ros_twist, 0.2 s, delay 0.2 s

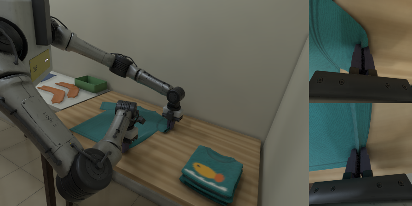R 396 -73 15, 1 0 -100, 79 -62 0, 5. L 647 108 15, 1 0 -100, 78 -62 1, 3. Base. Camera 332 -770 533, 22 89 -40, 98 -18 12

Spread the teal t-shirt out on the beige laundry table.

right_twist: {linear: {x: 0.001, y: 0.001, z: 0.004}, angular: {x: 0.00, y: 0.00, z: 0.00}}
right_gripper: {position: 0.007}
left_twist: {linear: {x: -0.002, y: 0.000, z: 0.000}, angular: {x: 0.02, y: 0.03, z: -0.01}}
left_gripper: {position: 0.000}
cmd_vel: {linear: {x: 0.000, y: 0.000}, angular: {z: 0.00}}
